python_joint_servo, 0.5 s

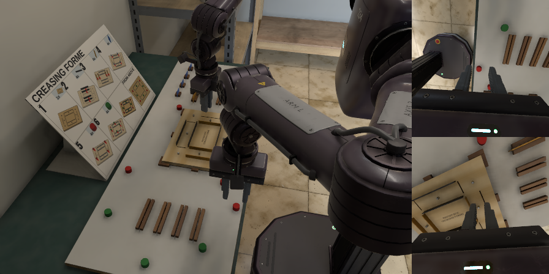R joints 100 23 -117 94 -66 7 -2, 484 -93 81, 0 0 -100, -30 -95 0, 15. L joints 118 72 -125 134 -78 0 59, 334 278 137, 0 0 -100, 100 0 0, 32. Torso joints 779. Base. Camera 295 738 733, 16 -72 -68, -98 -22 0
right.servo_j([1.739, 0.396, -2.046, 1.637, -1.152, 0.126, -0.035])
right.gripper.move(0.015)
left.servo_j([2.059, 1.262, -2.185, 2.341, -1.366, -0.003, 1.034])
left.gripper.move(0.032)
torso.move(0.779)
base.move(0.000, 0.000, 0.000)

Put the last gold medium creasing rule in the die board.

right.servo_j([1.707, 0.469, -2.011, 1.583, -1.192, 0.118, 0.201])
